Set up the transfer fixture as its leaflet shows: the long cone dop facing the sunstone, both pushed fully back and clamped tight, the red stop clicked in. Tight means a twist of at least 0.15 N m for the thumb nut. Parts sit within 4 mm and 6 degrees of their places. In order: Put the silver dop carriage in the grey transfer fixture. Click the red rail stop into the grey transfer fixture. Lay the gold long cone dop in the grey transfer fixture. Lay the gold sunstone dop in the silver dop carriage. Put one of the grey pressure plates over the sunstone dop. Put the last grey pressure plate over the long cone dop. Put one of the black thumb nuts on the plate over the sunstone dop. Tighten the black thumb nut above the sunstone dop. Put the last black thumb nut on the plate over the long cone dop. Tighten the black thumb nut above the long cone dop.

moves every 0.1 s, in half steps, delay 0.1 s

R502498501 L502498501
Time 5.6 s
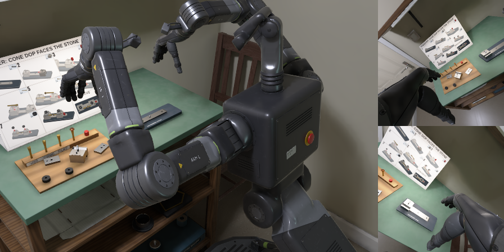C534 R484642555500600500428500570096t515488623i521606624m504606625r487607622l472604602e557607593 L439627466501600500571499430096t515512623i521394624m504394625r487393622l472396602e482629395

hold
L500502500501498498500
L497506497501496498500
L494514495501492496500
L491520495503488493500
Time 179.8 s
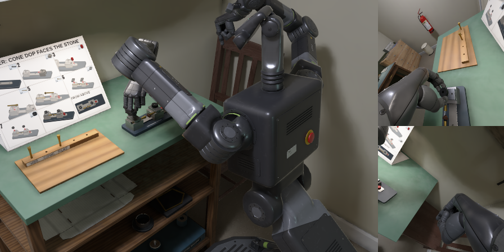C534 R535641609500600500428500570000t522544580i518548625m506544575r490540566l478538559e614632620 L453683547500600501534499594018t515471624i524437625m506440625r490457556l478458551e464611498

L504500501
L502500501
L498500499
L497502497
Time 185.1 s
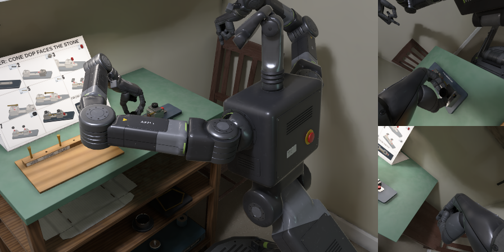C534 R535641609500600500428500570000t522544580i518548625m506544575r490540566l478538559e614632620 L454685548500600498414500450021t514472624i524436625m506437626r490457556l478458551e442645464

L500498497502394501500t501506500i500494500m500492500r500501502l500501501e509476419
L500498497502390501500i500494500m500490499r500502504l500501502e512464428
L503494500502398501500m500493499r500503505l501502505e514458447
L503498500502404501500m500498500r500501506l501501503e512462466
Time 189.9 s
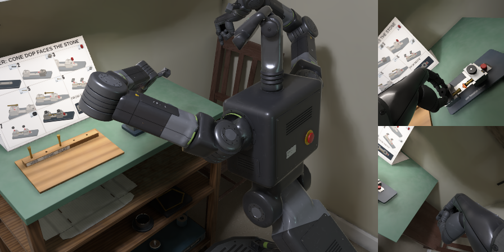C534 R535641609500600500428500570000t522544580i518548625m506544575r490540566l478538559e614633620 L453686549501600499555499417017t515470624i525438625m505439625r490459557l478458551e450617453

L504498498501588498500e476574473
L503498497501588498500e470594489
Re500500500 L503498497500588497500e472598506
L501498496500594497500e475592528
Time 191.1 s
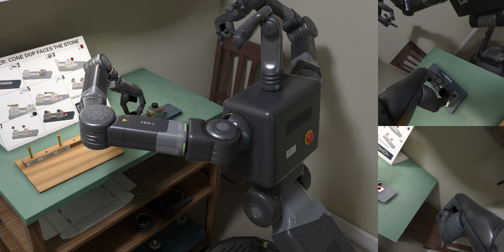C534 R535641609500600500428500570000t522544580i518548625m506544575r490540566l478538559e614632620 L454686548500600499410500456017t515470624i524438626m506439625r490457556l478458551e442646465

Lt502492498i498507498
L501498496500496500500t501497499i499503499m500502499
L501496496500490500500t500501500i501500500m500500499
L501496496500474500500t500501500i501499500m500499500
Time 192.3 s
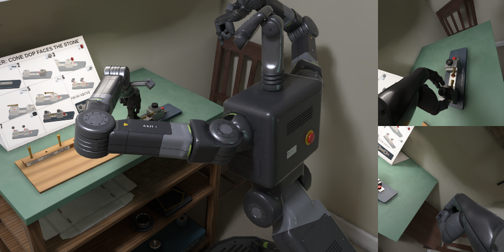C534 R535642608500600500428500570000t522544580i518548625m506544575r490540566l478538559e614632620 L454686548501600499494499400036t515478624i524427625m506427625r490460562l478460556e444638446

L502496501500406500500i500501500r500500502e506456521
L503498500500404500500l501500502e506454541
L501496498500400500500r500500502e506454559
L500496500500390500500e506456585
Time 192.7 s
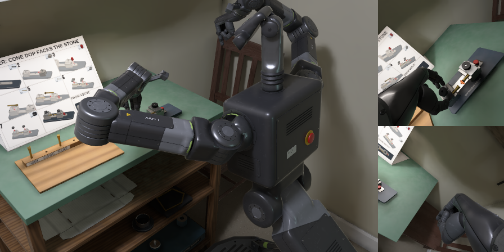C534 R535641609500600500428500570000t522544580i518548625m506544575r490540566l478538559e614633620 L454686549502600500554499416036t515478624i524428625m506428625r490460565l478460558e446631449

L500498500499382502500r500500501l500501501e510456606
L502498501499376502500e517460622
L503502500497376500500e523472624
L502498501497374500500e528480618
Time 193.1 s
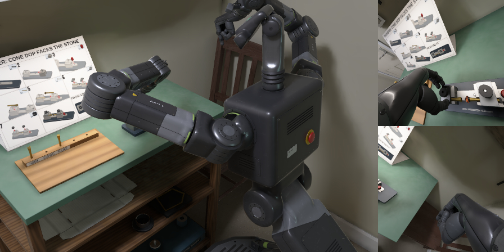C534 R535641609500600500428500570000t522544580i518548625m506544575r490540566l478538559e615632620 L453685549502600501597499477036t515478624i524428625m506428625r490460566l478461560e448623467

L501498498497376500500e538472608
L504498495497376500500e550462600
L504496495497374500500e556458589
L503498497498376499500e548478577
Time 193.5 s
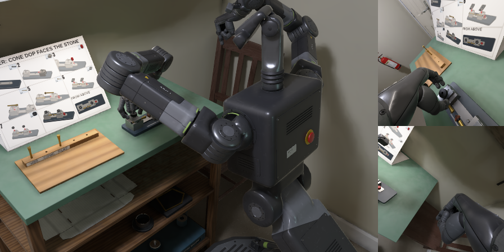C534 R535641609500600500428500570000t522544580i518548625m506544575r490540566l478538559e614632620 L452686548500600501583499556036t515478624i524428625m506428625r490460566l478461560e455617487

L501496498500388500500e536490560
L501498498500428500500e521500535
hold
hold
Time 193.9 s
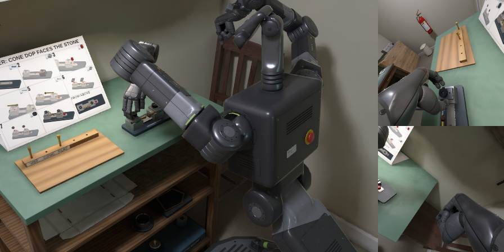C534 R535641609500600500428500570000t522544580i518548625m506544575r490540566l478538559e614632620 L452685548499600501534500594036t515478624i524428625m506428625r490460566l478461560e462613498

L500496497500500500500
hold
hold
Lt500496500i500505500m500505500
hold
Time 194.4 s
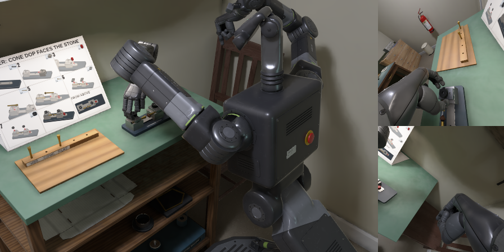C534 R535641609500600500428500570000t522544580i518548625m506544575r490540566l478538559e614633620 L452685548499600500533500594036t515478624i524428625m506428625r490460566l478461560e463614499

Lt500496500i500505500m500505500
Lt500497500i500505500m500505500
Lt500497500i500505500m500505500
Lt500497500i500505500m500505500
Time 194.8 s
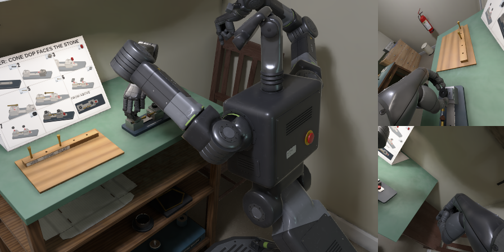C534 R535641609500600500428500570000t522544580i518548625m506544575r490540566l478538559e614633620 L452685548499600500533500594025t515474624i524435625m506434625r490460566l478461560e463614499

Lt500501500i500505500m500505500
Lt499500500i499501500m500501500
Lt500494499i499503499m500502499r500500499l501500499
Lt501487497i499505498m500504498r500500497l501500497
Lt502485496i499507497m500505497
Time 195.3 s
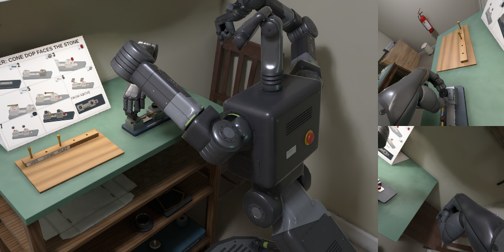C534 R535641609500600500428500570000t522544580i518548625m506544575r490540566l478538559e614633620 L452685548499600500533500594020t515473624i524439626m506438625r490460565l479461559e463614499

Lm500506497r500500497l501500497
L500498497500510500500t501486497i499508498m500507498r500500497
L500498497500524500500l501499498
L500498497501552498500r500500497l500500498
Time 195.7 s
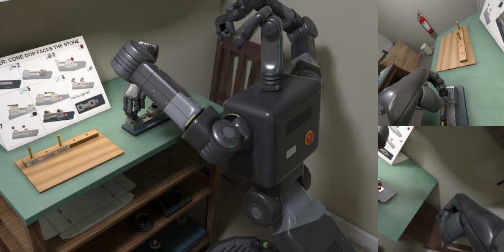C534 R535641609500600500428500570000t522544580i518548625m506544575r490540566l478538559e614633620 L452685548499600500540500592018t515471624i524439626m507439625r490460561l479461555e463613498

L500498497501582498500e495478465
L500498497501604498500t501486496i498508497m499507497r500499497l500500498e490472448
L500498497502612501500e486476437
L500498497502614501500e479486424
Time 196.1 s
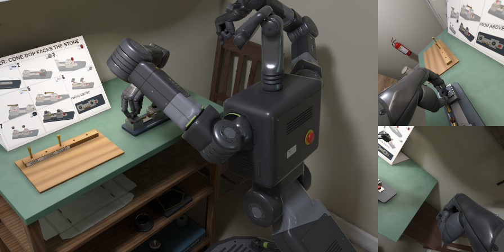C534 R535641609500600500428500570000t522544580i518548625m506544575r490540566l478538559e614632620 L452685548501600501580499560018t515471624i524439626m506439625r490459558l479461553e462610493

L501498496500614500500r499499499l500499499e474498415
L501498496500612500500e470508404
L501498496501612498500e468518397
L501500496501612498500r500499499l500499499e467530391
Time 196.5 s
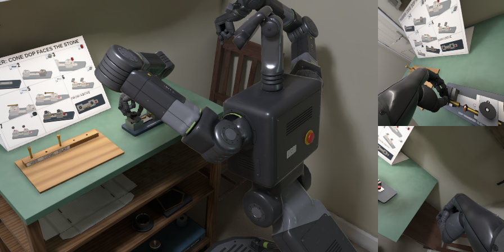C534 R535641609500600500428500570000t522544580i518548625m506544575r490540566l478538559e614633620 L452685549501600500599499488017t516471624i524438625m506439625r490458557l478460552e457609477

L503498497501612498500e470542391
L503500497500610500500e475550400
L503498497501604498500e482550414
L501498496501598498500e487546433
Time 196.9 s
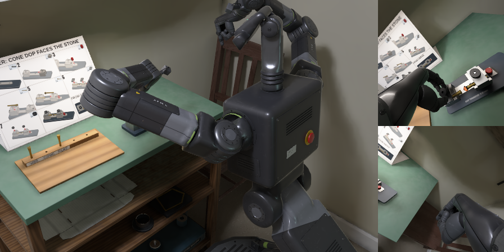C534 R535641609500600500428500570000t522544580i518548625m506544575r490540566l478538559e614633620 L453685549501600499565499424017t516470624i524438626m506439625r490458556l478459551e451616457

L501498496501592498500e486548450
L503498497501588498500e478568470
L503500497501586498500e473586486
Re500500500 L503500497500588497500e472598503
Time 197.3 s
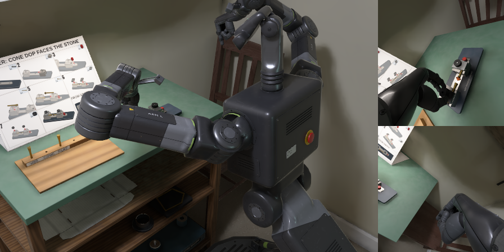C534 R535641609500600500428500570000t522544580i518548625m506544575r490540566l478538559e614632620 L454685549500600499509499400017t515470624i524438626m505438625r490458556l478459551e448625447

L501500496500592497500e474596525
L501500496498600496500e479576545
L503500497498608496500e484550567
L503500497500612497500e489528586
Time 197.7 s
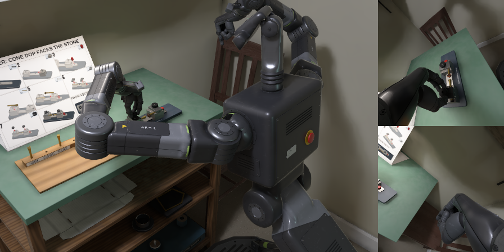C534 R535641609500600500428500570000t522544580i518548625m506544575r490540566l478538559e615632620 L454685548499600499449499414017t515470624i524438626m505438625r490458556l478459551e443642450

L503498497500602497500e495516586
L503498497500566497500
Lt500489497r500499499
Lt500492498i498508498m501505498
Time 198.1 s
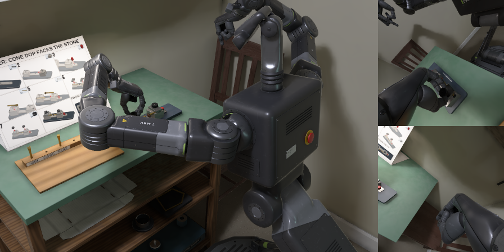C534 R535641609500600500428500570000t522544580i518548625m506544575r490540566l478538559e614632620 L454685548500600499411500455017t515470624i524438625m505439625r490458556l478459551e442646464

L501498496t501491498
Lt501490497i499507498
L501498496500496500500t501495499i500503499m500503499
L501498496500492500500t501500500i500499500m499500500
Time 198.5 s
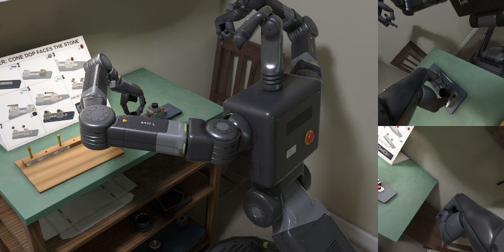C534 R535641609500600500428500570000t522544580i518548625m506544575r490540566l478538559e614632620 L454685548500600499411500455018t514471624i524439626m506438625r490457556l478459551e442646465

L500498497500478500500t500501500m499499500
L500500497498462499500t500501500i500498500m500498500
L500500497497432500500t500502500i500498500m500498500
L500500497499404502500t500504500i500496500m500496500e506480425
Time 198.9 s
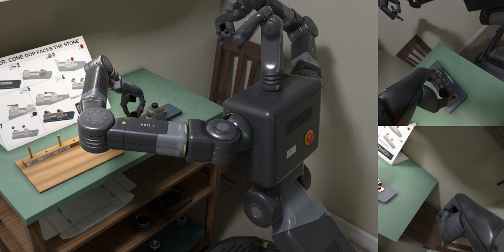C534 R535641609500600500428500570000t522544580i518548625m506544575r490540566l478538559e614632620 L454685548501600499420500441022t514473624i524436626m506436626r490457556l478459551e442646462

L501496498502390501500t501506500i500491499m500491499r500502504l500500503e512466422
L501496498503394500500t501504500i500493499l500501503e515460437
L503494500503402500500i500496500m501496500r500502507l501502506e513462462
L503498500500406500500m501500500e509464482
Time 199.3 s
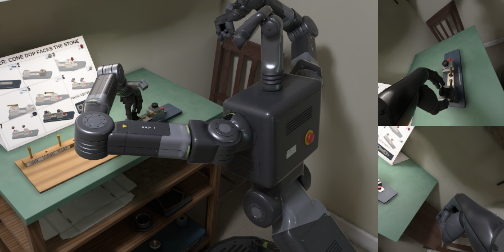C534 R535641608500600500428500570000t522544580i518548625m506544575r490540566l478538559e614632620 L454685548501600498476499403036t515478624i524428625m506427625r490459559l478459554e443641449

L503500500500408500500r500500504l500500503e507468498
L502496501502408501500m500501500r500500502l500500502e506462515
L503496500502404501500r500500502e505456535
L503496500500400500500e504454555
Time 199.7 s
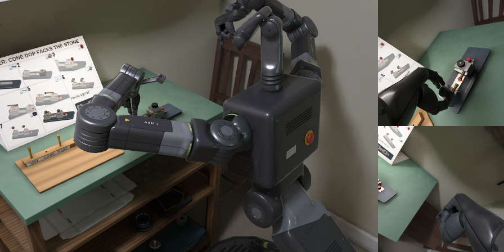C534 R535641609500600500428500570000t522544580i518548625m506544575r490540566l478538559e614633620 L454686549501600499536499407036t515478624i524428625m506428625r490460564l478461558e445634447

L501496498500392500500r500500501l501500501e505456579
L501500498499384502500e508460602
L500496500499378502500e515460618
L501498498497376500500e521468623
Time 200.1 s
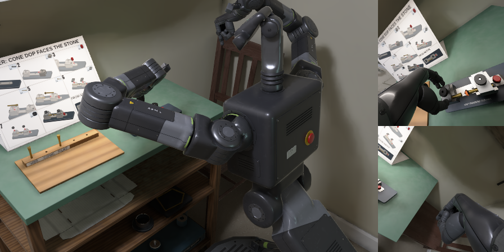C534 R535641609500600500428500570000t522544580i518548625m506544575r490540566l478538559e614633620 L453685549501600501589499454036t515478624i524428625m506428625r490460566l479461559e446626460

L503500497497374500500e527476620
L504500498497374500500e540468615
L503498500497374500500e552454604
L501498498498374499500e557456592
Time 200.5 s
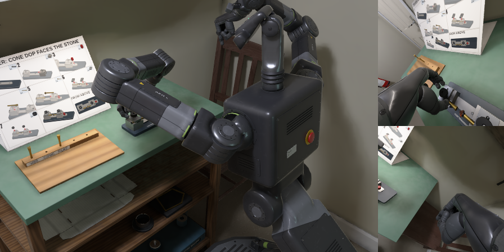C534 R535641609500600500428500570000t522544580i518548625m506544575r490540566l478538559e615632620 L452686548500600501594499533036t515478624i524428625m506428625r490460566l479461560e452620482

L503496497498376499500e552468578
L503496497500382500500e536492563
L500496497500418500500e520504539
L500498497500462500500
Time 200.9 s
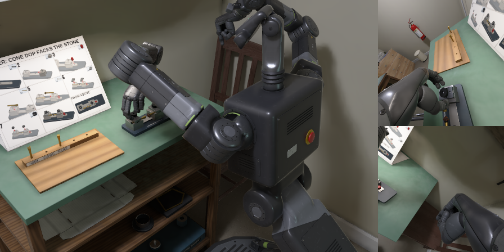C534 R535641609500600500428500570000t522544580i518548625m506544575r490540566l478538559e615632620 L452685548499600501541499591036t515478624i524428625m506428625r490460566l479461560e461613497

hold
hold
hold
Lt500495500i500505500m500505500
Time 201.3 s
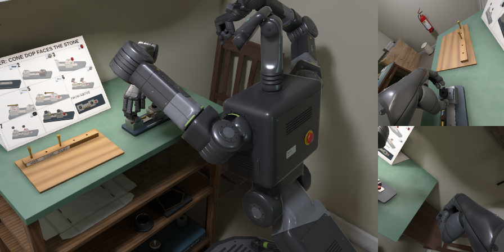C534 R535641609500600500428500570000t522544580i518548625m506544575r490540566l478538559e614632620 L452685547499600501533499594036t515478624i524428625m506428625r490460566l479461560e462614498

hold
Lt500495500i500506500m500505500
Lt500496500i500506500m500505500
L500498497t500496500i500506500m500505500
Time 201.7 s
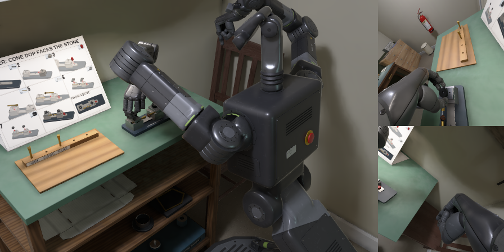C534 R535641609500600500428500570000t522544580i518548625m506544575r490540566l478538559e614633620 L452685548499600501533500594024t515473624i524434626m506434625r490460566l479461560e462614499

Lt500501500i499506500m500505500
Li499501500m500505500
Lt500496499i499502499m500501499
Lt501490498i499505498m500503498r500500499l500500499
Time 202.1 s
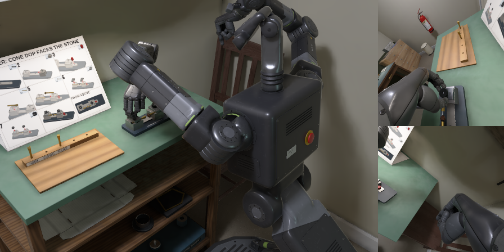C534 R535641609500600500428500570000t522544580i518548625m506544575r490540566l478538559e614632620 L452685547499600501533500594021t515474625i524438626m506439626r490460566l479461560e462614498

Lt501488497i499506498m500504498r500500497l500500497
L500498497500506500500
L500498497500522500500i499506498r500500497l501500497
L500498497500546500500i499507498r500500497
L500498497500578500500l501499498
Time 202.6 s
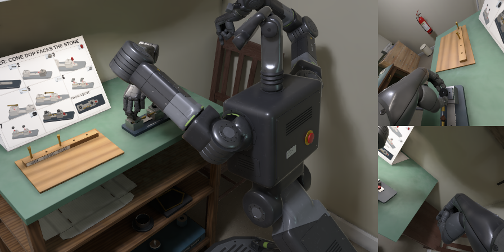C534 R535641609500600500428500570000t522544580i518548625m506544575r490540566l478538559e614633620 L452685548500600500538500592018t515471624i524438625m507439625r490460563l479461556e462614498

L500498497500602500500r500500497l500500498e491476451
L500498497501610498500t501489497l500500498e486476437
L500498497501612498500t501487497i499507498m499505498r500499497l500500498e480482427
L500498497500612500500t501486497i499508498m499506498l500499498e476494416
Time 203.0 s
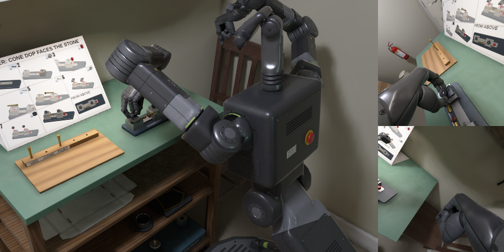C534 R535641609500600500428500570000t522544580i518548625m506544575r490540566l478538559e614632620 L452685548500600501584499554018t515471624i524438625m507439625r490460559l479460554e460610490

L501498498502614501500e470504406
L501498498500614500500t501486496r499499499l500499499e468518397
L503498497501612498500r499499499l500499499e469528390
L503500497501612498500e471540389
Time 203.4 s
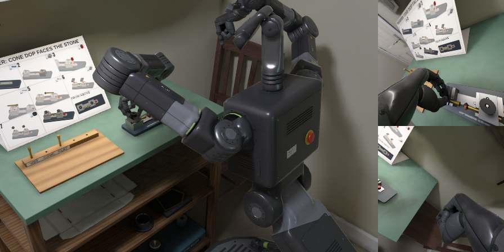C534 R535641609500600500428500570000t522544580i518548625m506544575r490540566l478538559e615632620 L453685549501600500598499482018t515471624i524438626m506439625r490459557l479459552e455610473

L503498497501610498500e476546396
L503498497500606500500i498509497r500499499e482548411
L503498497501600498500e486548429
L503498497501594498500e488544449
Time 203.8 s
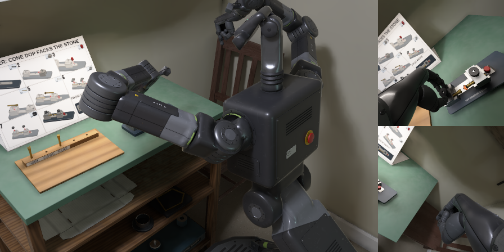C534 R535641609500600500428500570000t522544580i518548625m506544575r490540566l478538559e614632620 L453685549501600499561499421017t515470624i524437626m506439625r490458556l478458551e450618454

L503498497501588498500e485552467
L503498497501588498500e477576484
Re499504502 L503498497500590497500e472594500
L501498496500590497500e475590518
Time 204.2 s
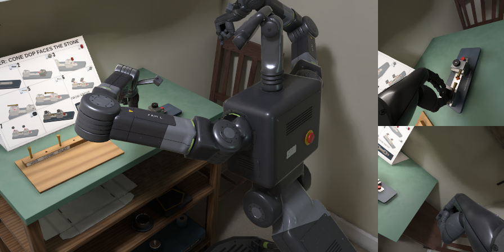C534 R535642609500600500428500570000t522544580i518548625m506544575r490540566l478538559e614633620 L454685549500600499505499400017t515470624i524437626m505438625r490457556l478458551e447629446

L501500496498596499500e480568540
L503498497498604499500e485544560
L503498497498610499500t500489497i498511497m501507497e490526579
Re496506502 L503498497500608497500e492520589
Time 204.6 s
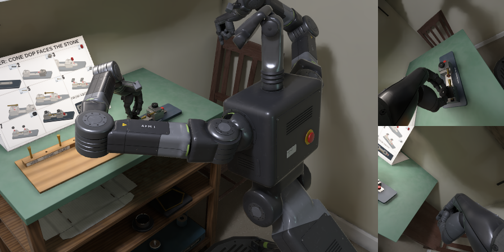C534 R535641609500600500428500570000t522544580i518548625m506544575r490540566l478538559e615632620 L454685548499600499444499417017t515470624i524437626m505438626r490457556l478458551e443642452

L501498496500576497500e497510567
L502498494
hold
hold
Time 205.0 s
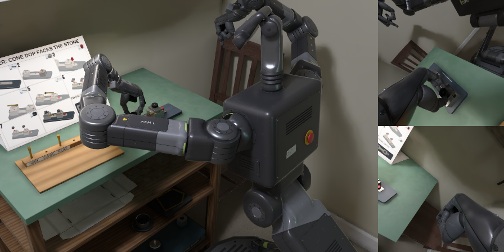C534 R535641609500600500428500570000t522544580i518548625m506544575r490540566l478538559e614632620 L454685548500600499411500455018t514470624i523438626m507438625r490457556l478458551e442645464

Lt503487497i499509497
Lt502493498i499505498m500504498
L501498496497496500500t500499500i500501500m500501500
L501498496497484500500t500501500i500499500m500499500
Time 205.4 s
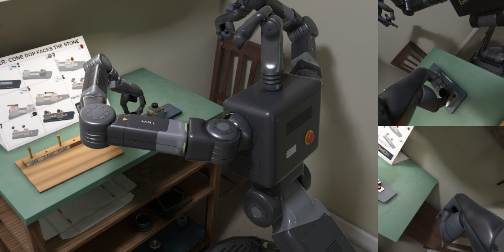C534 R535641609500600500428500570000t522544580i518548625m506544575r490540566l478538559e615632620 L454685548500600499411500455018t513471624i524438626m507438625r490457556l478458551e442645464

L501498496500466500500t500501500i500498500m500499500
L500500497500442500500t501502500i499498500m500498500
L500500497500410500500t501503500i499497500m500498500e505484430
L500498497500392500500t501507500i500491499m500492499r500502502l500501501e511472424
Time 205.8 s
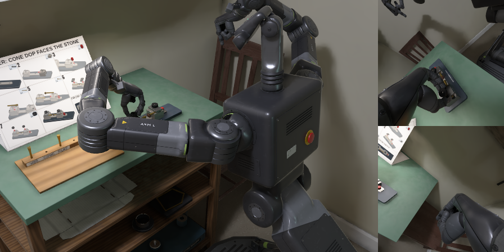C534 R535641609500600500428500570000t522544580i518548625m506544575r490540566l478538559e614632620 L454686548500600499426499433023t513473624i523435626m507435626r490457556l478458551e442644459

L503496497500392500500t501505500i500491499m500491499r500502506l501502505e515460435
L504496498500400500500t501503500i500494499m500495499r500500505l500501504e514458457
L503496500502404501500i500499500m500499500r500500503l500501503e513458474
L503498500502406501500t501500500i500502500m500501500r500500502l500500502e510462490
